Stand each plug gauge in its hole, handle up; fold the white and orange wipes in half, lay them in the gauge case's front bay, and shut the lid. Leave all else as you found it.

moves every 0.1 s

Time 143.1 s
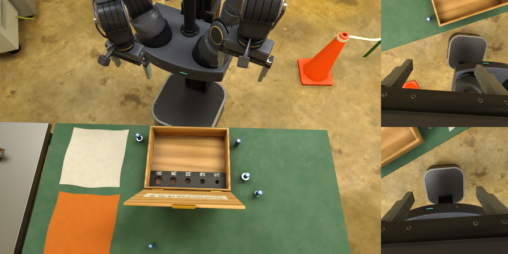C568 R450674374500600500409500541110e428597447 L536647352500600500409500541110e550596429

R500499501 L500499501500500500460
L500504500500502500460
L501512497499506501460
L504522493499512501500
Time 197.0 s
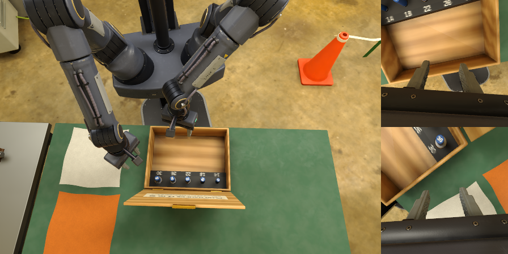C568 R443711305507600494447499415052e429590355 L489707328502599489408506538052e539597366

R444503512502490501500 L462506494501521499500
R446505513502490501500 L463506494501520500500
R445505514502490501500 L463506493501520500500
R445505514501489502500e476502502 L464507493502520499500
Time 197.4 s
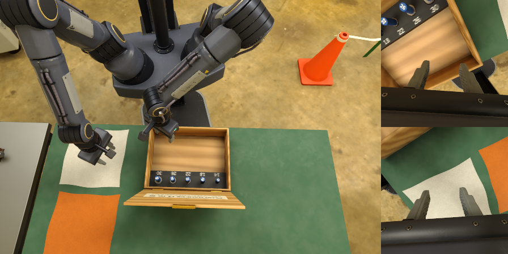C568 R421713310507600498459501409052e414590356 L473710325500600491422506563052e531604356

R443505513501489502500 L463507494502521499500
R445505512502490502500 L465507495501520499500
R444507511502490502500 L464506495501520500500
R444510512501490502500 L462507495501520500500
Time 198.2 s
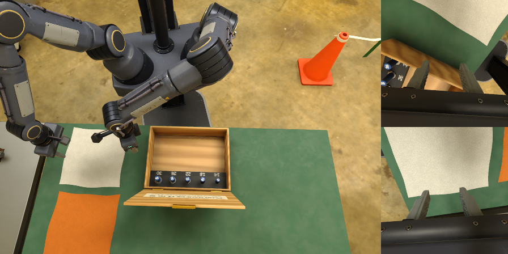C568 R376723319503600501487502401052e394597355 L443716320499600496469503595052e510622344

R475529507 L465511494501520500500
R489524504499498502500 L466515495501520500500
R498513501 L468523495501519500500
L471529496501517499500
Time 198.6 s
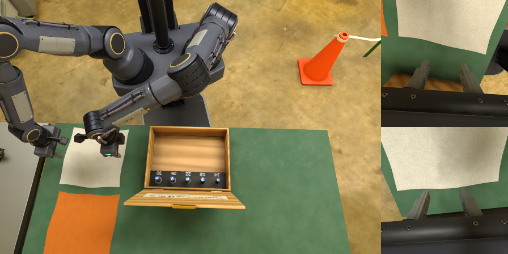C568 R369733321500600501492501400052e389604349 L428723317500600499498501600052e497634342

R501499501499500500500 L481529498500511500500
L491524499500505500500
L498514500
L500505500
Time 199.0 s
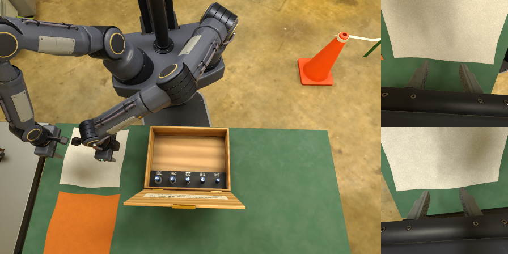C568 R369733321500600500492500400052e389604350 L422733316501600500508500600052e490643341

hold
hold
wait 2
L502499501
R502498500
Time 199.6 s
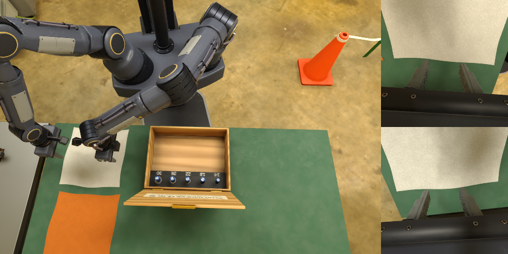C568 R369733321500600500492500400052e389604350 L422733316500600500508500600052e491643341

hold
R501499501
hold
hold
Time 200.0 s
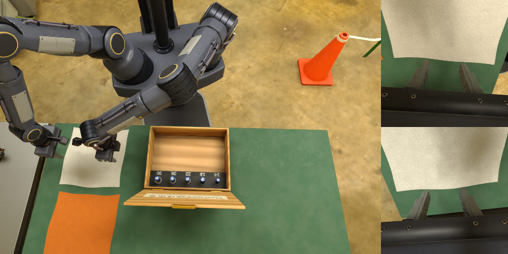C568 R369733321500600500492500400052e389604350 L423733316500600500508500600052e491643341

R500508501 L501508501
R500517500500499500500 L501518501
R501526499 L501528501e496520497
R501529499500499500500 L500530501500499501500e495522497
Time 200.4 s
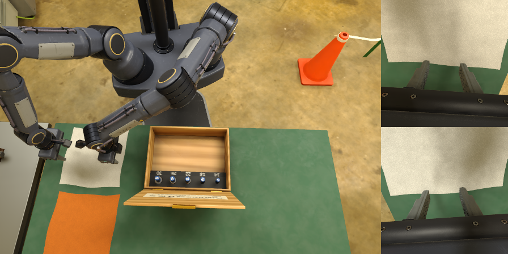C568 R369741320501600500492500400052e387608346 L423741316500600500508500600052e490647341

R501525501 L501526501e497518498
R501517501 L500517500e495512500
R500511501 L500511501499500500500e496510500
R501509501 L500509501
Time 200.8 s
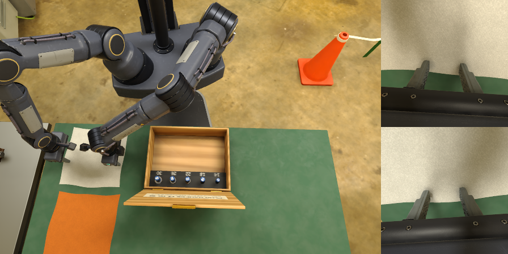C568 R369748320501600500493500400052e384615341 L422749316500600500507500600052e488653340

R500505500 L500506501
hold
hold
hold
R500501500500499500490 L500502500500500500490
